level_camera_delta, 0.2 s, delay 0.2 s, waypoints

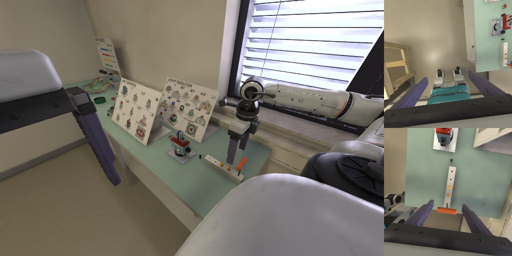R 174 405 406, 0 100 0, 66 0 75, 90. L -163 180 82, 0 100 0, 64 0 77, 128. Base. Head -50 35. Camera 543, 0 57 82, 100 0 0

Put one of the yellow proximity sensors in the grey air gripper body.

R485552513500500500455 L500500500 B500500500
